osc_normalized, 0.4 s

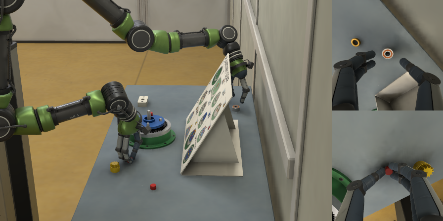R 361 -45 17, -2 -5 -100, -43 -90 6, 7, tips 0 -13 145, 12 11 146, -12 12 146. L 679 418 58, 0 0 -100, 67 -74 0, 51, tips 0 35 145, 12 -34 146, -12 -33 147. Base. Camera 748 -1570 852, -16 91 -39, 99 16 -2

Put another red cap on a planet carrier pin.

[0.001, 0.004, 0.179, 0.000, 0.000, 0.000, 1.00, 0.000, 0.000, 0.000, 0.000, 0.000, 0.000, 0.000, 0.000, 0.000, 0.000, 0.000, 0.000, 0.000, 0.000, 0.000, 0.18, 0.000, 0.000, 0.000, 0.000, 0.000, 0.000, 0.000, 0.000, 0.000, 0.000, 0.000, 0.000]
